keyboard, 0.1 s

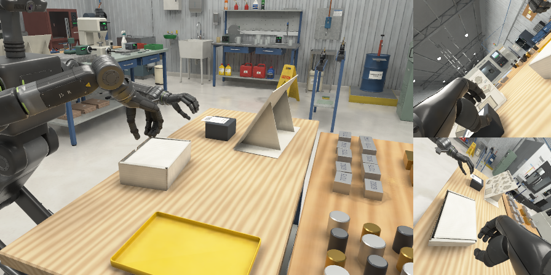R -186 334 896, 0 100 0, 67 0 75, 22, tips 15 28 125, 21 66 125, 4 65 125, -13 66 122, -28 68 109. L -68 424 1391, 66 66 -36, -49 74 46, 35, tips 15 -22 125, 21 -72 126, 4 -72 126, -12 -72 122, -28 -75 110. Base. Camera 538, 0 36 93, 100 -1 0

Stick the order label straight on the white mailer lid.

L> a2 f2 w17 k3 q2 l1 x1
